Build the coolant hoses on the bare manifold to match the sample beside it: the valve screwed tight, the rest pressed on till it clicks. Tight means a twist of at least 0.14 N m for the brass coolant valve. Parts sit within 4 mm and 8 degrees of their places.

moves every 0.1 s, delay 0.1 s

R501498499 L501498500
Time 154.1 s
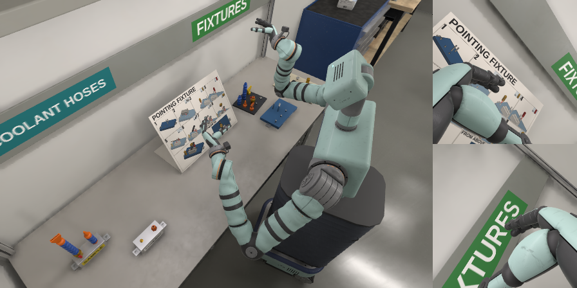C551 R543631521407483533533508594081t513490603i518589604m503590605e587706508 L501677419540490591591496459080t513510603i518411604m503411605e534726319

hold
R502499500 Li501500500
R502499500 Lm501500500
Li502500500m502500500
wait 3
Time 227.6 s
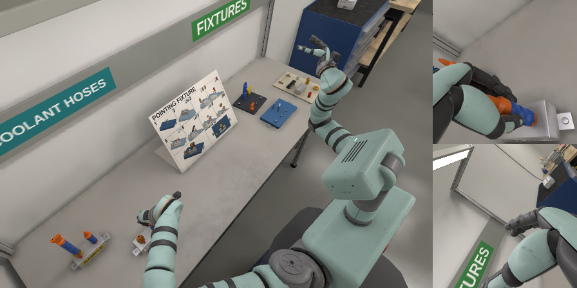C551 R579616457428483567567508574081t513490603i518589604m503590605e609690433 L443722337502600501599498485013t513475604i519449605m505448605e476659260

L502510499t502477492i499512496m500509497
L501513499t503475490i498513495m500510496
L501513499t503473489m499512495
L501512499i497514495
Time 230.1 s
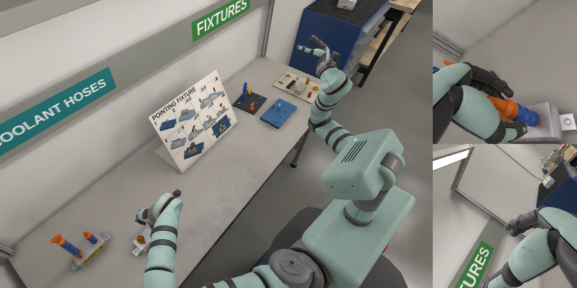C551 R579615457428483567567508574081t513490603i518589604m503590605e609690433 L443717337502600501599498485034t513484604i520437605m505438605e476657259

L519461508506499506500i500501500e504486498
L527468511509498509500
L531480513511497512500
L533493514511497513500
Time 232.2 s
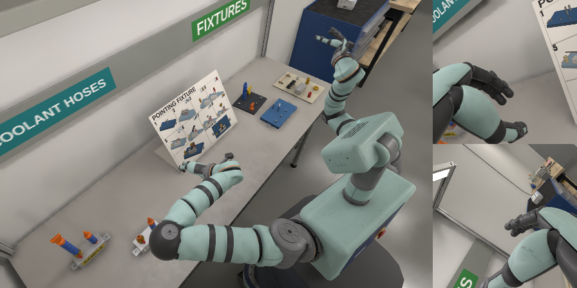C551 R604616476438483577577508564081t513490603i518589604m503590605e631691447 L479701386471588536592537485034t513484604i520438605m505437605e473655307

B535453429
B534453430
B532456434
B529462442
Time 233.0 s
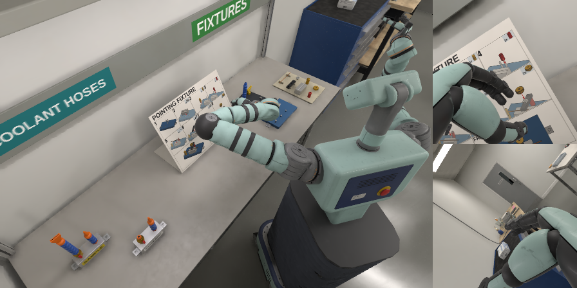C551 R679616506470483594594508532081t513490603i518589604m503590605e693690469 L530701467485588544580537453034t513484604i520438605m505437605e494655394

hold
hold
hold
hold
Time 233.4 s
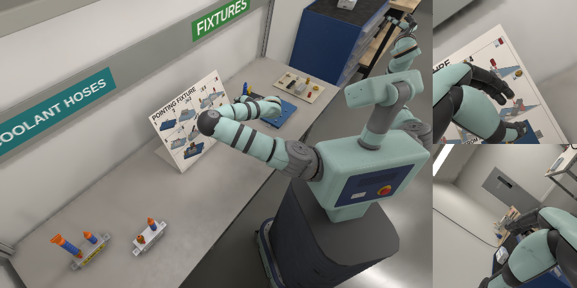C551 R681615505471483594595507530081t513490603i518589604m503590605e695690469 L531701469486588545580537452034t513484604i520438605m505437605e496655398

hold
hold
hold
L500500500
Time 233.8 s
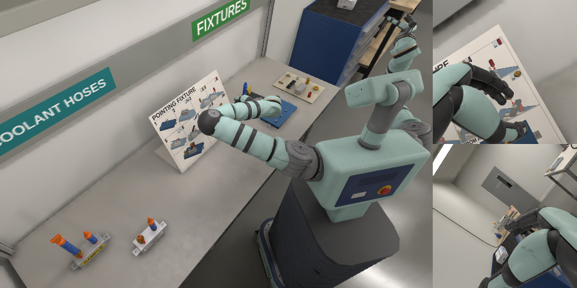C551 R681616506471483594595508530081t513490603i518589604m503590605e695690469 L532701470486588545580537452034t513484604i520438605m505437605e496655398

L505505509497500499500
L511511520493500498500
L516518531489500497500
L519523538486500496500
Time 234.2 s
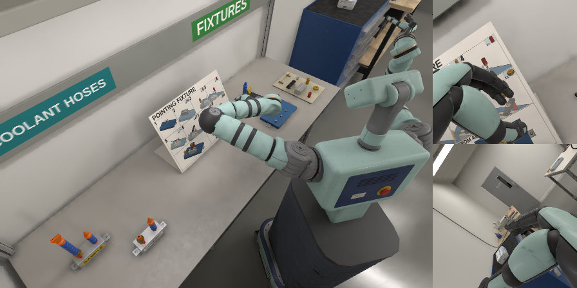C551 R681615505471483594595508530081t513490603i518589604m503590605e695690469 L534704474488591540580533450034t513484604i520438605m505437605e498656404

L521525541486500495500
L521525541486500495500
L520525541486500495500
L519524539487500496500
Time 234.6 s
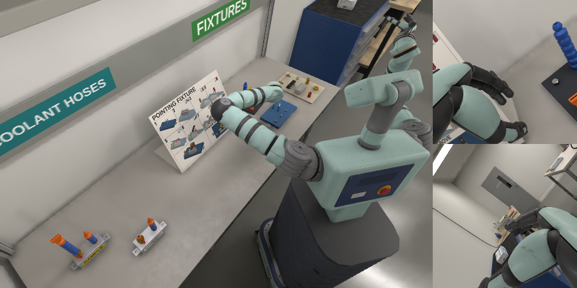C551 R681616506472483594595508530081t513490603i518589604m503590605e695690469 L542716491494598519582515446034t513484604i520438605m505437605e508663422

L517520532489500496500
L513515524492500497500
L506507513
hold
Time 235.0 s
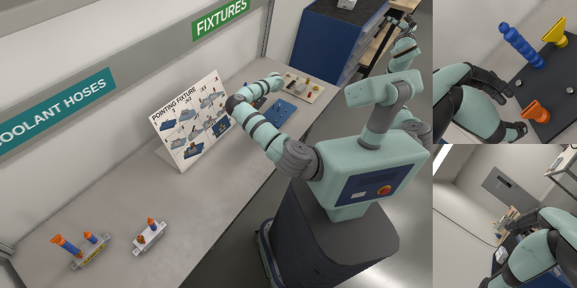C551 R681616506471483594595508530081t513490603i518589604m503590605e695690469 L549725506500600500583500445034t513484604i520438605m505437605e522670435

L500499498
hold
L500500499500500500500
L500506500500499500500
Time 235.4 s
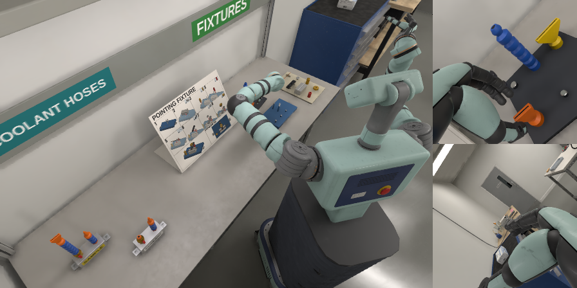C551 R681615506471483594595508530081t513490603i518589604m503590605e695690469 L550726507500600500583500445034t513484604i520438605m505437605e523670435

R500499499 L500514500500498500500
L500519500500497499500
L500522499500497499500
L500521499
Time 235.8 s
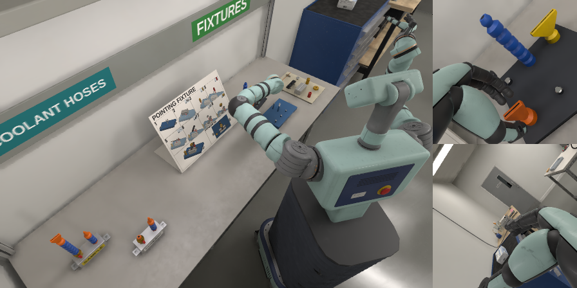C551 R681616506471483594595508530081t513490603i518589604m503590605e695690469 L550732507500600500585500447034t513484604i520438605m505437605e524674436

L500516499
L500508498
hold
hold
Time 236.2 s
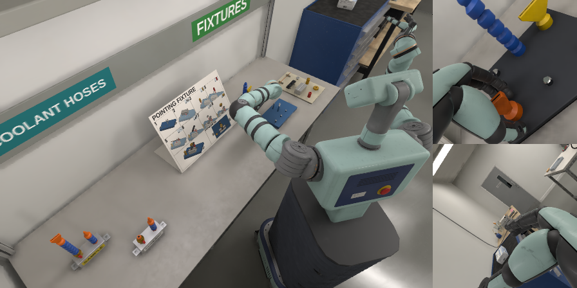C551 R681616506471483594595508530081t513490603i518589604m503590605e695690469 L550740507500600500585500448034t513484604i520438605m505437605e525678437

L500500499
Lt500498500i500502500m500502500
Lt500496500i500504500m500504500
hold
L501500499t500497500i500504500m500504500
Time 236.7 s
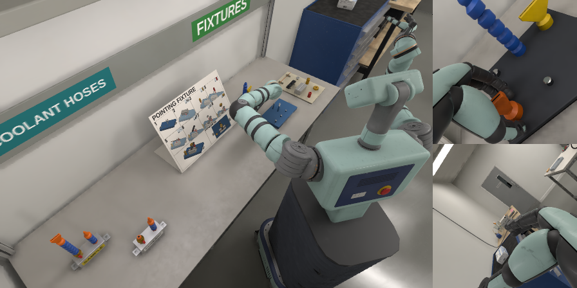C551 R681616506471483594595508530081t513490603i518589604m503590605e695690469 L550740507500600500585500448030t513482604i520439605m505439605e525678437

Lt500497500i500504500m500504500
Li500505500m500504500
Lt500497500m500504500
Lt500497501i500506500m500504501
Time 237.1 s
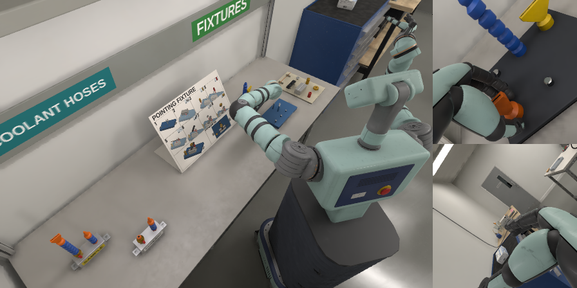C551 R681616506471483594595508530081t513490603i518589604m503590605e695690469 L549740507500600500586500448024t513479604i520440606m505444605e525678437

Li500506499m500504500
Lt500496500i500507499m500505500
Lt500499500i500507500m500501500
Li500505500
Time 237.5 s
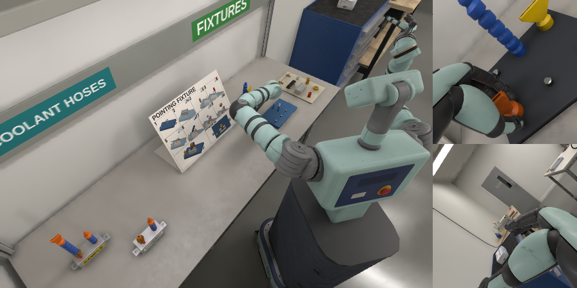C551 R681616506471483594595508530081t513490603i518589604m503590605e695690469 L550739507500600500586500448017t513476605i520446605m505447606e525678437

Lt500498500i499500500m500502500
Lt500492498i499502499m500504498
Lt501486496i499505498m500507497
Lt502482494i499508497m500509496
Lt502484495
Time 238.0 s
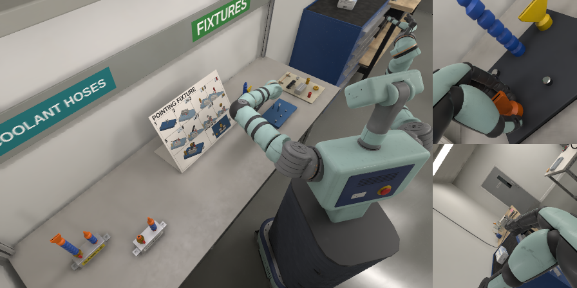C551 R681616506471483594595508530081t513490603i518589604m503590605e695690469 L550740507501600500585499448015t513475604i520447605m505448605e525678437

Lt502484495
hold
hold
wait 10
L499488499
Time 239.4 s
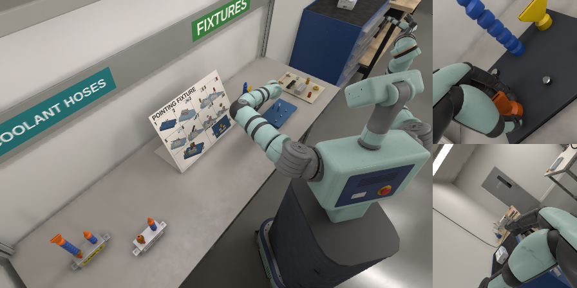C551 R681616506471483594595508530081t513490603i518589604m503590605e695690469 L550740507501600500585499448014t513475604i520448605m505448605e525678437

L499475499
L499463501
L498456503500502500500
L497454509500506500500
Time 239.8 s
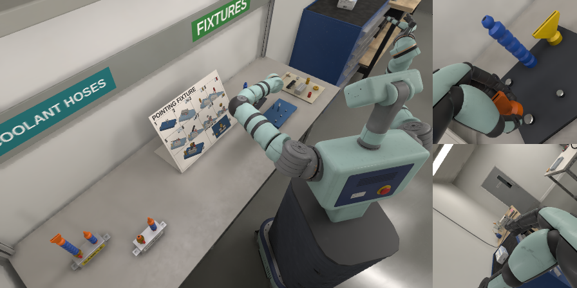C551 R681616506471483594595508530081t513490603i518589604m503590605e695690469 L549728508501600500585499448014t513475604i520447605m505448605e524673436

L494457516500510500500
L490465524500514500500
L487474529500517500500
L487480530500517500500
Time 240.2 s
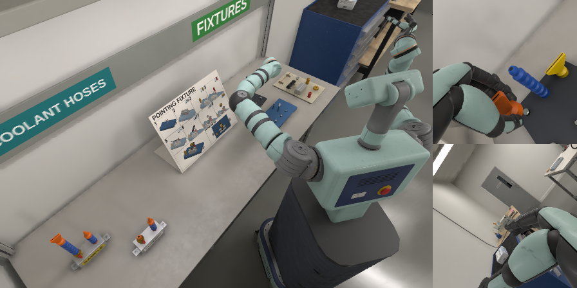C551 R681616506471483594595508530081t513490603i518589604m503590605e695690469 L546711517501600499575499434014t513474604i520447605m505448605e524666436

L488484529501517500500
L491493522502513500500
L494502513501509500500
L497503506
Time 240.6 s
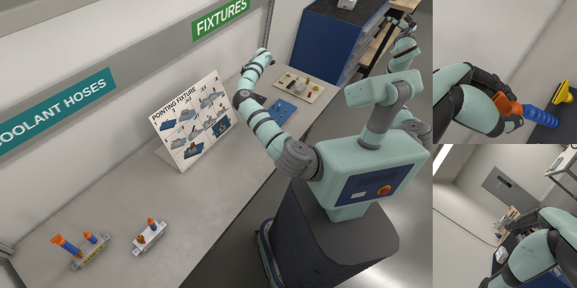C551 R681616506471483594595508530081t513490603i518589604m503590605e695690469 L541707528501600499558498419014t513474604i520447605m505448605e528667439

hold
hold
L500499498501500500500
hold
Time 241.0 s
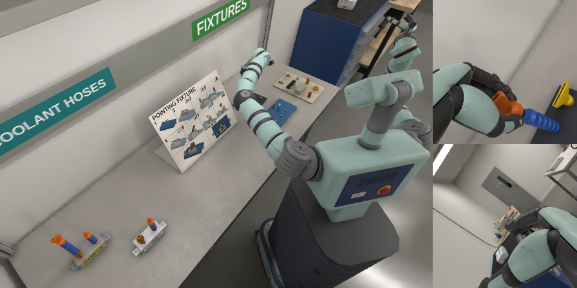C551 R681616506471483594595508530081t513490603i518589604m503590605e695690469 L541708530501600499557499418014t513474604i520447605m505448605e529668439

hold
L501506499500500502500
L501513499500500503500
L501513499500500502500
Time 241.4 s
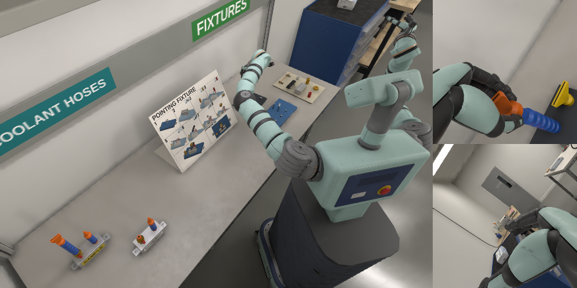C551 R681616506471483594595508530081t513490603i518589604m503590605e695690469 L541710530499600499556500417014t513474604i520447605m505448605e529669439

L500510499
hold
hold
hold
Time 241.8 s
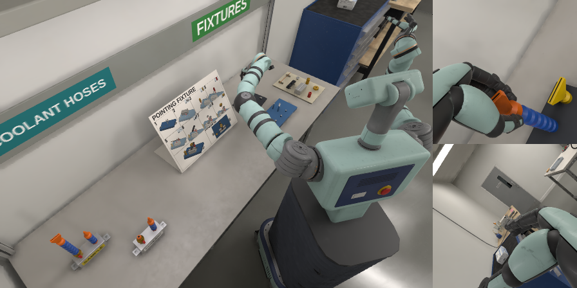C551 R681615506471483594595508530081t513490603i518589604m503590605e695690469 L541713530498600499556501417014t513474604i520448605m505448605e529671440

hold
Lt501492498i499503499m500504499
L500501498t501500500i500500501m500501500
Lt500501500i500499500m500499500
Lt500501500i500499500m500498500
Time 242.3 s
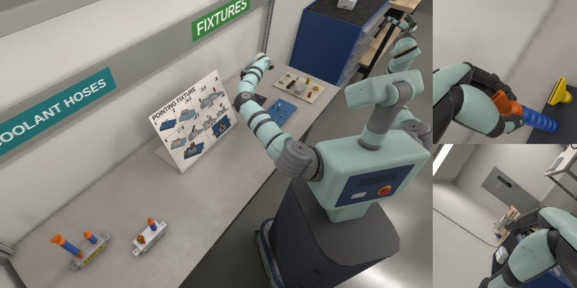C551 R681616506471483594595508530081t513490603i518589604m503590605e695690469 L541713530498600499556501417015t513475605i520447605m505448605e529671440

Lt500501500i500498500m500497500
Lt500502500i500497500m500497500
Lt500503500i500496500m500497500
L500496498i500498500m500497500
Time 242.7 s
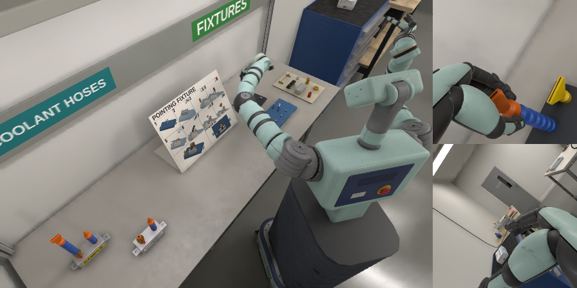C551 R681616506471483594595508530081t513490603i518589604m503590605e695690469 L541714530498600499556500417020t513477605i520445605m505445605e529671440

L499491499501500499500
L499486500501499498500
L500489500501491499500i500499500
L500495499500485500500
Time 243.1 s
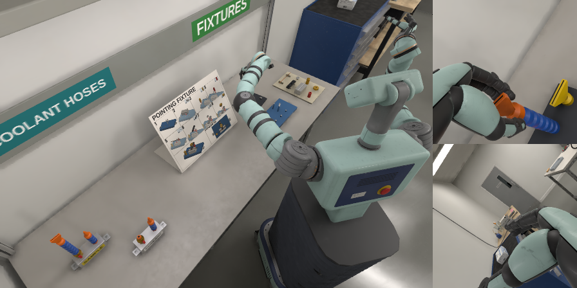C551 R681616506471483594595508530081t513490603i518589604m503590605e695690469 L541711530499600500557500418024t513480605i520442605m505442605e529670439

L501498499500489500500e513496506
hold
L500498498
hold
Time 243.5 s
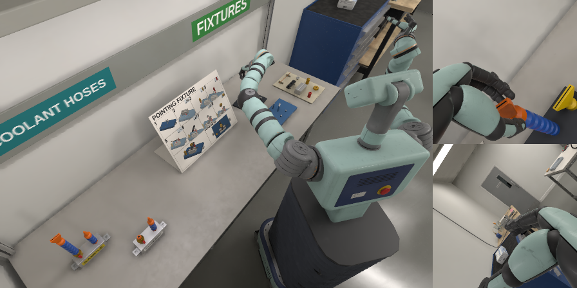C551 R681616506471483594595508530081t513490603i518589604m503590605e695690470 L541710531500600500569500427025t513480605i520441605m505442605e533668441

hold
hold
Lt500492500i497510500m498509500
hold
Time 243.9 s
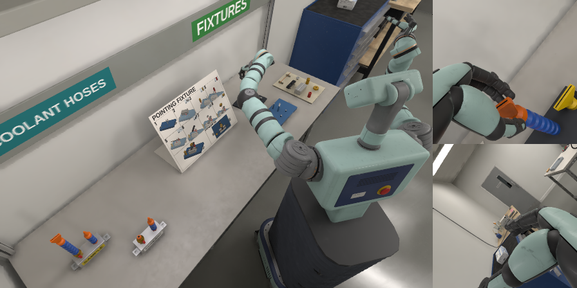C551 R681616506471483594595508530081t513490603i518589604m503590605e695690470 L541710530500600500569500427025t513480605i520441605m505442605e533668441

hold
hold
Lt500497500m500502500
Lt500496499m500504500
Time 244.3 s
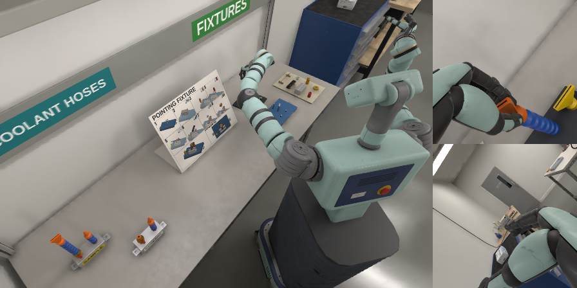C551 R681616506471483594595508530081t513490603i518589604m503590605e695690470 L541710530500600500568500427010t513473605i517451605m503450606e533668441

Lt500495498m500505499
Lt500494498m500506498
Lm501506497
Lm501506496
hold
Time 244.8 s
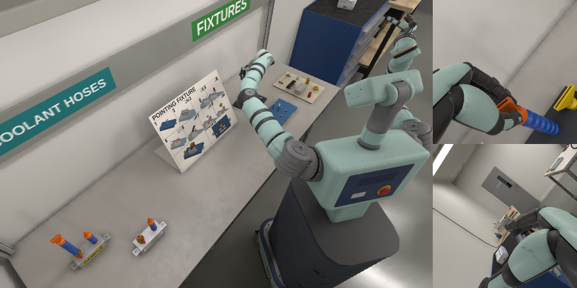C551 R681616506471483594595508530081t513490603i518589604m503590605e695690470 L541710530500600500569500427007t513471604i517451605m503451606e533668441

hold
L500501498
L499504498
L499506498t498500500m500501500
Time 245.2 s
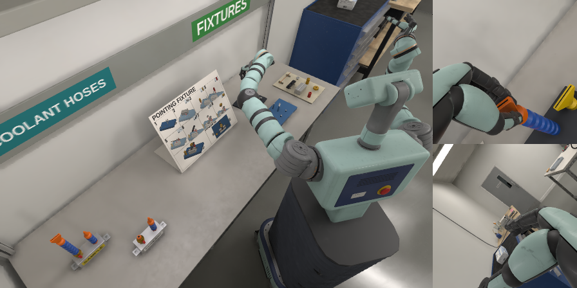C551 R681616506471483594595508530081t513490603i518589604m503590605e695690470 L541710530500600500569500427008t514472604i517451605m504451605e533668441

L499508499i501500500
L499510499i501499500m499502500
L499510499t497500501m499503500
L499510499i500499501m499504500
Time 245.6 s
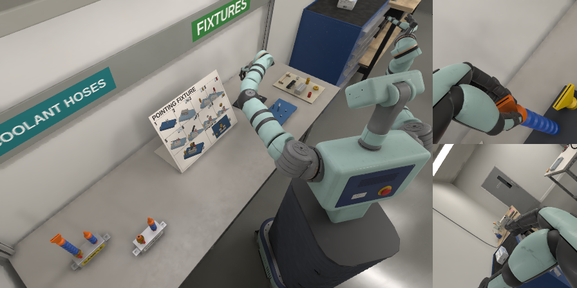C551 R682615505471483594595508530081t513490603i518589604m503590605e695690469 L541711530500600501569501427008t514472604i518451605m503450606e533669441

L499508499t497499501m500505499
L499505499
L498503499
Lt498499498i500500499m502500498
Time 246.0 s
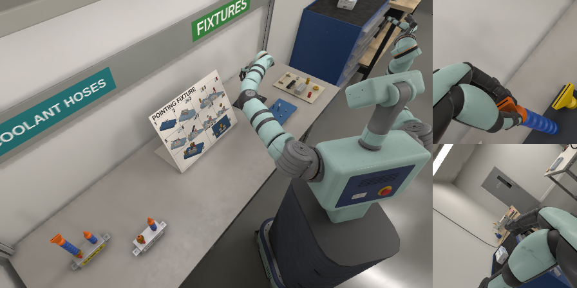C551 R682616506471483594595508530081t513490603i518589604m503590605e695690469 L541712530500600501569501427008t512472606i518451606m502451606e533669441

Lt499499497m503500497
Lt499498496i499500499m503501497
L500502498t499498496m502503497
Lt499498498m500503498
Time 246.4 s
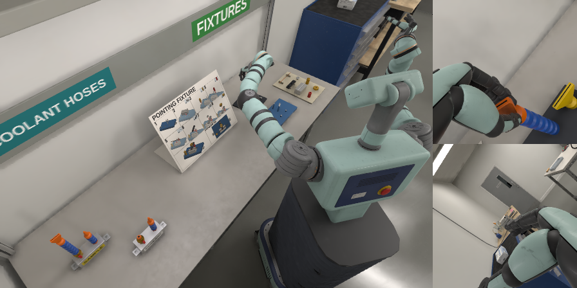C551 R681616506471483594595508530081t513490603i518589604m503590605e695690470 L540712530500600500569500427009t512472603i518451605m505449604e533669441

L499500498t500499501i500500501m499501500
L499498498t501500502i501499501m499499501
L500498498t501501501i501498500
Lt500502501i500497500m500498501
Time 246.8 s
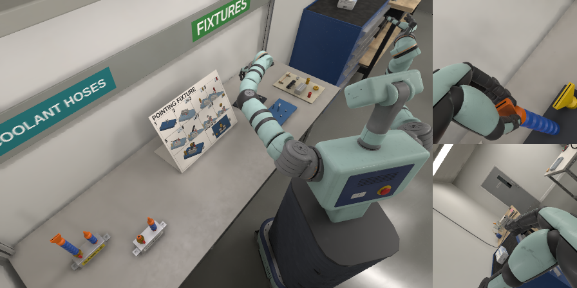C551 R681616506471483594595508530081t513490603i518589604m503590605e695690470 L540712530500600500569500427010t512473603i517452605m505449604e532669441

Lt500503500i500496500m500497500
Lt500506500i500492500m500493500
Lt500506500i501491500
Lt500504501i502491501
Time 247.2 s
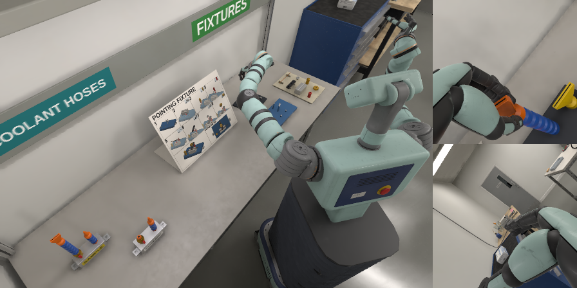C551 R681616506471483594595508530081t513490603i518589604m503590605e695690470 L540712530500600500569500427017t512476604i518447605m505445605e532669441

Li502496501
L500499498500499500500i501500500m501499500
L500504498500496500500
L500511498500494500500i500501500
